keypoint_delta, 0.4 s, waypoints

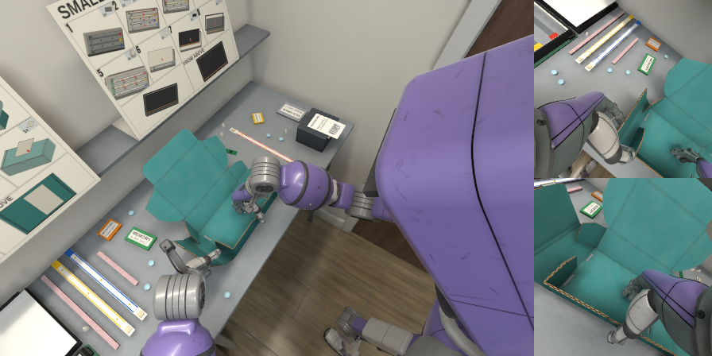R -41 738 364, 26 95 -19, -78 32 53, 68, tips 15 9 126, 21 93 126, 4 91 125, -12 91 122. L -139 661 208, 41 61 68, 68 -70 21, 44, tips 14 -17 124, 21 -77 126, 4 -76 125, -13 -77 121. Base. Camera 1620, 0 83 56, 100 0 0

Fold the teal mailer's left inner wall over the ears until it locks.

R501516498514490496509502500t500496499i500495500m500499500r500494500 L512505491502522479484487516t500500500i500502500m500500500r500500500 B500500500
